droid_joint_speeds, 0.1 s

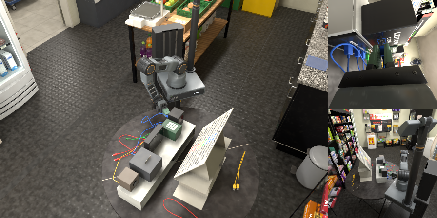R joints 68 59 140 103 94 -109, 324 -169 142, 99 13 0, 0 0 100, 12. Torso joints 520. Base. Camera 1545 -642 1535, -66 24 -72, 33 94 1

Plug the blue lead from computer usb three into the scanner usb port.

[-0.07, 0.01, 0.01, 0.06, 0.02, -0.01, 1.00, 0.000, 0.000, 0.000, 0.00]
